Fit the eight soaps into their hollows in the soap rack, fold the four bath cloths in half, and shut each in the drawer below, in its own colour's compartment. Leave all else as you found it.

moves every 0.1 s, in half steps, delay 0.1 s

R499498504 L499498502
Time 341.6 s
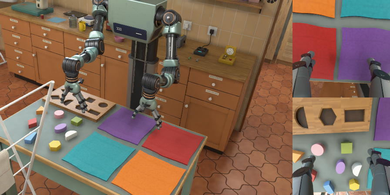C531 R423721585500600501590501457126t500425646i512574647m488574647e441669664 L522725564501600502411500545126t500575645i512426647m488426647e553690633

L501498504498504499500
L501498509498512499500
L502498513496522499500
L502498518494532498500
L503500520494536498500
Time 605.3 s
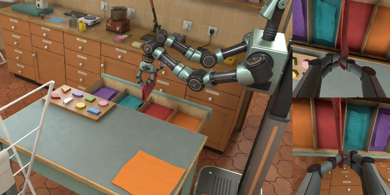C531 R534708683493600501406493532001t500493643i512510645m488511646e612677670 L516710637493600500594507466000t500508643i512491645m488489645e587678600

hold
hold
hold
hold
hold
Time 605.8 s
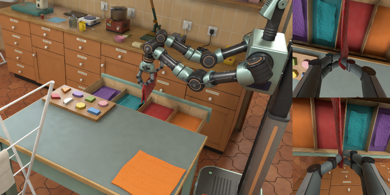C531 R534708683493600501406493532001t500493643i512510645m488511646e612677670 L516710637493600500594507466000t500508643i512491645m488489645e587678600

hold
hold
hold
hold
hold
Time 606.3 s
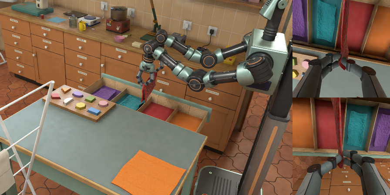C531 R534708683493600501406493532001t500493643i512510645m488511646e612677670 L516710637493600500594507466000t500508643i512491645m488489645e587678600

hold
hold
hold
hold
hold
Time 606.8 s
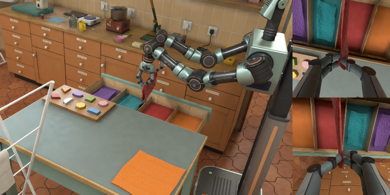C531 R534708683493600501406493532001t500493643i512510645m488511646e612677670 L516710637493600500594507466000t500508643i512491645m488489645e587678600

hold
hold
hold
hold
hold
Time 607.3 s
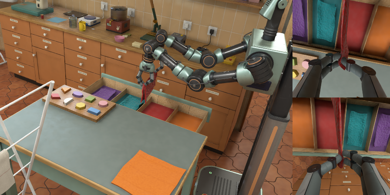C531 R534708683493600501406493532001t500493643i512510645m488511646e612677670 L516710637493600500594507466000t500508643i512491645m488489645e587678600

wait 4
R507502498500504500500 L505500498500504500500
R510506497500508500500 L508504496500508500500
R512508496499512497500 L511510498501512498500
R517512495499514497500 L513514498499514497500
R523520495496512499500 L518520496499512497500
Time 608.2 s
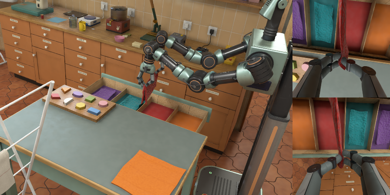C531 R536709682494600501408494539001t500493643i512510645m488511646e613678669 L517712636494600501591506460000t500508643i512491645m488489645e588679600

R528528493493508502500 L521526495501510498500
R531530492492504504500 L523530495503506499500
R532532493490502505500 L524532494505502498500
R534528493487500508500 L524528492508500496500
R539528493484500509500 L527528490511500493500
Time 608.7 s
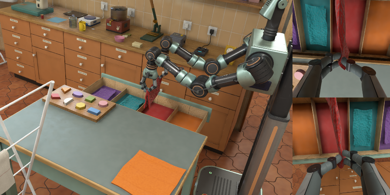C531 R543718680491599494410495544001t500493643i512510645m488511646e619687667 L522720635496600504589505454000t500508643i512491645m488489645e592686599

R539526493482500508500 L528526493513500494500
R539526493480500510500 L530526494513500494500
R539524493480500510500 L528524493513500492500
R539526493483500507500 L526524492512500491500
R531532490487498500500 L525528490505502491500
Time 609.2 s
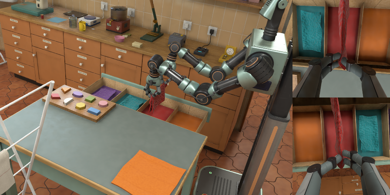C531 R553725678482596477411495545001t500493643i512510645m488511646e632700668 L530727634503599515589505455000t500508643i512491645m488489645e598694594

R527538489491496495500 L525536490499502491500
R523536489492496493500 L523536489497502490500
R523536489493498491500 L523536489495502490500
R525536490493496489500 L523534489493502491500
R525536490493496489500 L523534489493502491500
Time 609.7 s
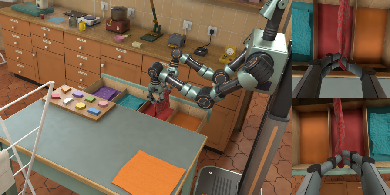C531 R560736675489594468410504543001t500493643i512510645m488511646e638705669 L536737631512598513588496454000t500508643i512491645m488489645e601698591

R521536488497496486500 L520536490491504488500
R519538488500494481500 L518538492488504487500
R517538489503494480500t500517491 L516538491486502486500
R514534490502496482500 L514538490487502489500
R503534497506498489500 L503536497491502497500
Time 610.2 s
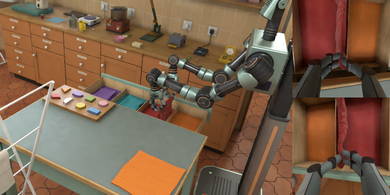C531 R565746672504594467409517539001t500493643i512510645m488511646e638705669 L541747629522597504586482452000t500508643i512492645m488490645e600698591

R490534505509500499500 L489534507494500506500
R482536508510502501500 L483536511494500511500
R480536510512502502500 L481536510496500511500
R480534510513502505500 L479536512497498514500
R479532512514502509500 L478534513501498515500
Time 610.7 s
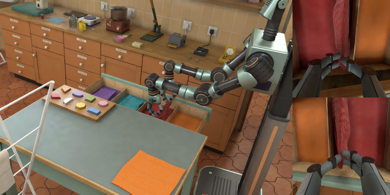C531 R562756674508596474410518540001t500493643i512510645m488511646e634702669 L538758630519598497587482453000t500508643i512492645m488490645e598695593

R476530513513502511500 L476530513502500518500
R476530515512502513500 L476528513502500518500
R474530514512502515500 L474528514504500518500
R474530514512502515500 L472528513506500519500m500516493
R469526514511504517500 L471528515507500522500
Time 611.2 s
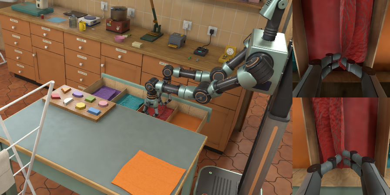C531 R554766678497599486410503543001t500493643i512510645m488511646e633702669 L529768634502600499589497454000t500508643i512492645m488490645e596693595

R469524514510504520500 L471524515507500522500
R476518515508502520500 L476518513508500518500
R481514512507502517500i500484493 L481512510509500516500
R484510509505502515500 L487510506506500513500
R490506505502502511500 L490506503505500510500
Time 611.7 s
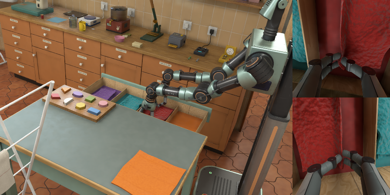C531 R546772681482598494412486545001t500493643i512510646m488511646e634702669 L522774638487599505588514454000t500507642i512492645m488490646e596693595

R495502502
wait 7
Rt500514493i500486494m500485493 Lt500486493i500512494m500514494
Rt500502498i500496498m500495497 Lt500498498i500502498m500504497
Rt500489502i500508500m500506500 Lt500511502i500491501m500493500
Rt500484502i500512500m500510500 Lt500515503i500487501m500489501
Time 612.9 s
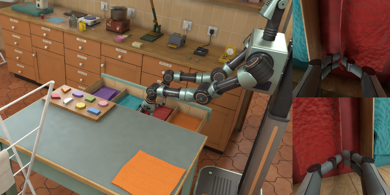C531 R545773682477597495413482545001t500493643i512510646m488512646e635703669 L521775639483598507587519455000t500508642i512491645m488489646e597694594

Rt500483503i500513501m500512501 Lt500517504i500486502m500487502
Rt500490502i500508501m500508501 Lt500509502i500492501m500492501
Rt500497501i500503501m500503501 Lt500505501m500497500
Rm500501500 Lt500503500
R501494498499500502500i500499500 L503496499
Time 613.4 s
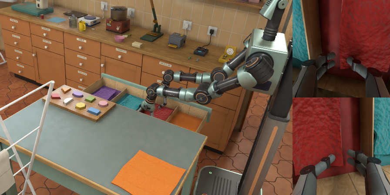C531 R545773682477597495413481545029t500476646i512523647m488523647e635703669 L520775639483598507587519455028t500523645i512478647m488478647e597694594

R503488499495500502500m500499500 L503490499504500499500
R503482499493500502500 L503482499507500498500
R504474499495500502500 L501474496510500497500
R504466499496500501500 L503466499510500497500t500499500
R502460501496498501500 L503458499510500497500t500498500
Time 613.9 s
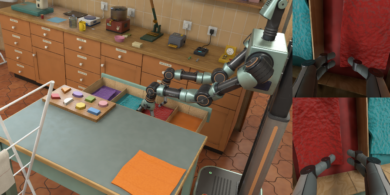C531 R545769682475596491413482546028t500477646i512522647m488522647e636704669 L520771638484598512588520456030t500525645i512478647m488478646e599696593

R497450501498498499500 L503450499506498494500
R496442501502496494500 L501444496501496492500
R492438499506492489500 L499438496496494492500
R487436500509492486500 L502436494494494494500
R485436499509492486500 L502436494492494493500
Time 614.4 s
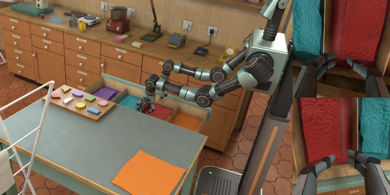C531 R543755682480598491410486542028t500477646i512522647m488522647e633701669 L521756638489598514590515459028t500523645i512478647m488478646e599696592

R487438500512490485500 L499434496493492491500
R490440499509490486500 L499438497490492492500
R492446499507492487500 L499446497489494494500
R495454502503494491500 L503456499489494496500
R496462501503496492500 L504464499491496497500
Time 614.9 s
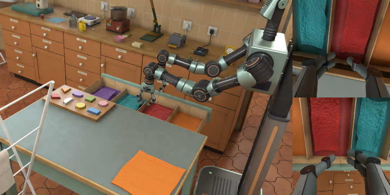C531 R540739683493600498406494534028t500477646i512522647m488522647e622691669 L520741637495600505593506464028t500523645i512478647m488478646e595691596

R496470501502496494500 L504470499492496497500
R496478499501496496500 L503476499494498498500
R501486498 L503484499496498499500
L503492499
hold
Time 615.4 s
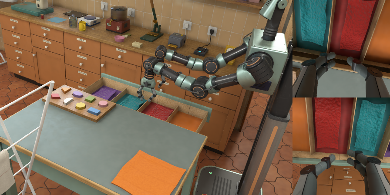C531 R538733683497600499405497531028t500477646i512522647m488522647e618686669 L521735637497600499594503467028t500523645i512478647m488478646e593687598

hold
hold
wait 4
B497502499
B487508496
R503496497 B473516493
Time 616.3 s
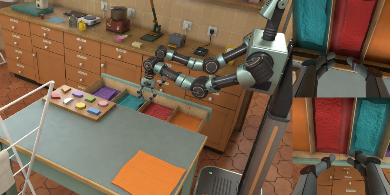C531 R539733683497600499405497531028t500477646i512522647m488522647e619686669 L521735636497600499594502467028t500523645i512478647m488478646e593687598

B461522490
R511488487502500501500 L510490489 B456525488
B454527488
B461523489
B470517491
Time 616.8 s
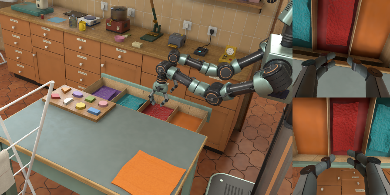C531 R559732667497600500406497535028t500477646i512522647m488522647e636686653 L539734622496600499593503463028t500523645i512478647m488478646e608687583

B483510495
B495504499
B500505500
B499511499
B496519498
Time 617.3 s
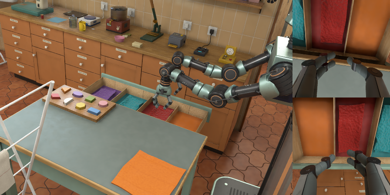C531 R563733664497600500407498536028t500477646i512522647m488522647e642685646 L543735619497600499592502462028t500523645i512478647m488478646e613686576

L506494489 B494526497
B491532497
B490538496
B490542496
B489547495
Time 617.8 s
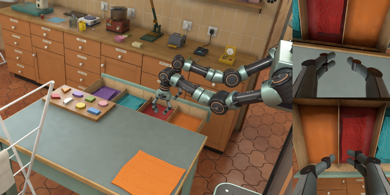C531 R562733648497600500407498538028t500477646i512522647m488522647e641686631 L541735603497600499592503461028t500523645i512478647m488478646e611687562

B488552495
B487558494
B486561494
B485563493
B484567493
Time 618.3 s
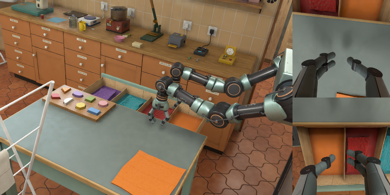C531 R558733620497600500408498539028t500477646i512522647m488522647e637686603 L536735576497600499591503459028t500523645i512478647m488478646e605687534

B484568493
B483569493
B483570493
B483571493
B484570493
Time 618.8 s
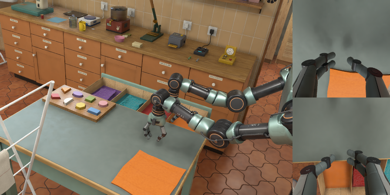C531 R553733586497600500409498542028t500477646i512522647m488522647e631686567 L529735542497600499590503456028t500523645i512478647m488478646e597687499

B484570493
B484567493
B484565493
B485562493
B486559494
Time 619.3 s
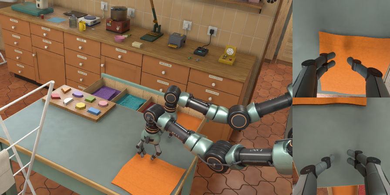C531 R546733552497600500410498544028t500477646i512522647m488522647e624686531 L522735509497600500589503454028t500523645i512478647m488478646e589687464

B487555495
B488551495
B489546495
B490541496
B492535496
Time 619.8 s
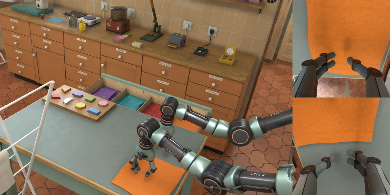C531 R541733526498600500411498546028t500477646i512522647m488522647e618686503 L515735484497600500588502452028t500523645i512478647m488478646e581687436

B493529497
B494524498
B496517498
B498510499
B499504500
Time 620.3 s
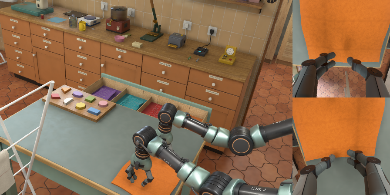C531 R538733514498600500412498547028t500477646i512522647m488522647e614686488 L512735472497600500587503451028t500523645i512478647m488478646e577687422

hold
hold
hold
hold
hold
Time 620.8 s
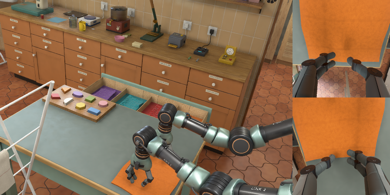C531 R538733514497600500412498547028t500477646i512522647m488522647e614686487 L512735472497600500587503451028t500523645i512478647m488478646e577687421

R503502499t500493500i500507500m500507500 L503502497t500507500i500493500m500493500
R504506499 L503506497
R505510498 L506510496
R506514496 L507514492i500498500
R506518494 L507518492
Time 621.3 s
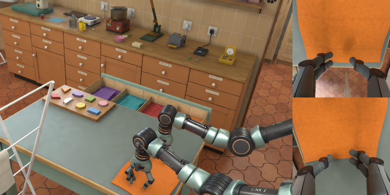C531 R538735514497600500412498547041t500470646i512528647m488528647e614686487 L513737471497600500587502451041t500530645i512471647m488472647e577687421

R505518493500498500500 L505520491
R505520493 L507520492
R506520496 L509518493500498500500
R505518498 L506518494
R503516499 L503516497
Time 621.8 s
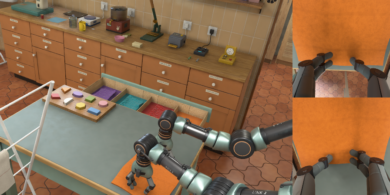C531 R539741512498600500411498546042t500470646i512529647m488529647e616688486 L514743469497600500588502452042t500530645i512471647m488471647e579690419

R501510498 L503512499
R501506498 L503508499
R503504499
R503504499
hold
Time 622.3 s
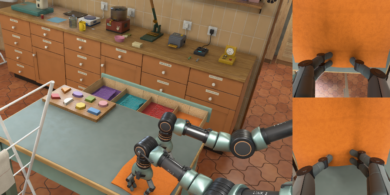C531 R539743512497600500411498546042t500470646i512529647m488529647e616688486 L514745469497600500588503452042t500530645i512471647m488471646e579691419

hold
Rt500505500i500495500m500494500 Lt500496500i500505500m500505500
hold
Ri500495500 Li500505500
Rt500505499i500496499m500495499 Lt500495500i500506500m500505500
Rt500515496i500490497m500488497
Rt500524492i500483495m500482494 Lt500491498i500508498m500507499
Rt500524490i500482494m500481493 Lt500482494i500516495m500514496
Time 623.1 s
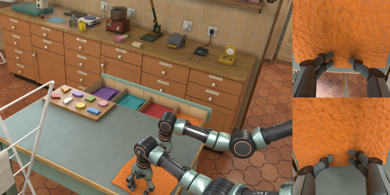C531 R539743512497600500411498546034t500473645i512524646m488524647e616688487 L514745469497600500588503452037t500527646i512473648m488475647e579691419

Rt500516494i500486496m500485495 Lt500475490i500522492m500519493
Rt500505499i500493499m500493499 Lt500481493i500517495m500516495
Rt500499502i500499501m500498501 Lt500493498i500508498m500508498
Rt500497503i500500502m500499502 Lt500501502i500501501m500502501
Ri500501501m500500501 Lt500503503i500500502m500501502
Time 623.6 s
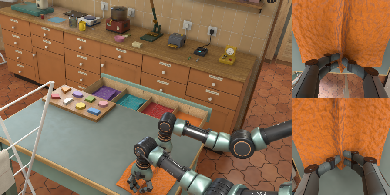C531 R539744512497600500411498546003t500491641i512511643m488511643e616688486 L514745469497600500588503452003t500509640i512489643m488488643e579691419

Rt500502500i500497500m500496500 Lt500498500i500504500m500504500
Rt500510496i500491497m500490497 Lt500489496i500510497m500511497
Lt500487495i500511496m500512496
Rt500507498i500493498m500493498 Lt500490496i500509497m500510497
Rt500504499i500496499m500495499 Lt500493498i500507499m500508498
Rt500502500i500498500m500497499 Lt500497499i500504499m500505499
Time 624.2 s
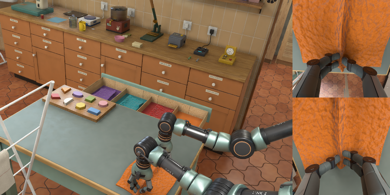C531 R539744512497600500411498546003t500490642i512510644m488510645e616688486 L514745469497600500588503452002t500509642i512490644m488489645e579691419

Rt500500501i500499501m500498500 Lt500499500i500503500m500504499
Rt500504499i500495499m500495499 Lt500494498i500506498m500507498
Rt500512495i500489496m500489496 Lt500487494i500512495m500513495
R503502499t500517491i500485493m500484493 Lt500484492i500515494m500515494
Rt500517491 Lt500484492m500516494
hold
Lt500484491m500516493
Lt500483491i500515493
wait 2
R504496499 L504498499
R504490499 L504492499
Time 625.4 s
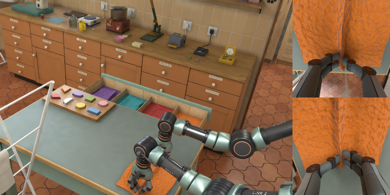C531 R539744512497600500411497546001t500491643i512510645m488510645e616688486 L514745469496600500588503452001t500509643i512491645m488490646e579691419

R504482499 L504482499
R503472499 L503472499
R500464500 L501466498
R497460501502500501500 L498460499
R495456502 L497456503
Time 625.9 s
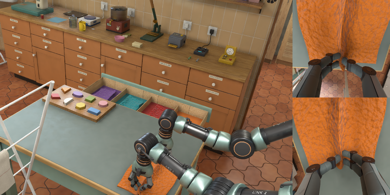C531 R539738513497600500411498546001t500491643i512510645m488509645e615688486 L514740469497600500588503452001t500509643i512491645m488490646e579690420

R495456502501500503500 L494454504501500503500
R494454504 L495454502
R496452505 L495452502
R495452502 L492454504501500503500
R495456502501500503500 L495456502
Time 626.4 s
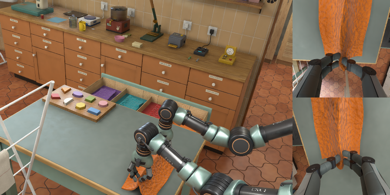C531 R537726514496600501411496546001t500491643i512510645m488509645e613684487 L512728470496600500588504452001t500509643i512491645m488490646e577687422

R493454502 L495454502
R495454502 L495454502
R495456502502500501500 L492458504501500503500
R497462503 L492462504
R495466502501500503500 L495466502
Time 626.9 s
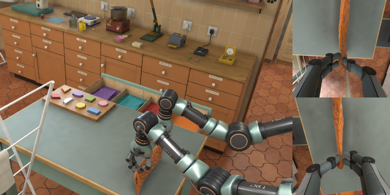C531 R535715515495600502411495546001t500491643i512510645m488509645e610680488 L510716472494600501588506452001t500509643i512492645m488490646e574682423

R497472503 L497472501
R497478501 L498478499
R499484502 L500484500
hold
L503496499
